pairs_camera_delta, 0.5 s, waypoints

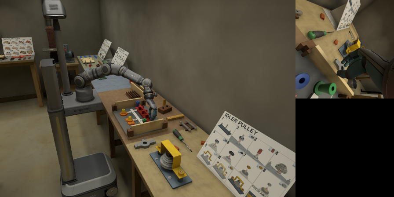R 24 119 1265, -18 95 26, 46 32 -83, 22, tips 13 22 105, 17 57 105, 3 57 105. Base. Camera 765, 2 -91 -42

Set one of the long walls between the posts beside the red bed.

position x=-37 y=-107 z=+129 rotation rx=+7.1 ry=-20.7 rz=-12.3 grip=+1 thumb thumb_x=+0 thumb_y=+0 thumb_z=+0 index index_x=+0 index_y=+0 index_z=+0 middle middle_x=+0 middle_y=+0 middle_z=+0
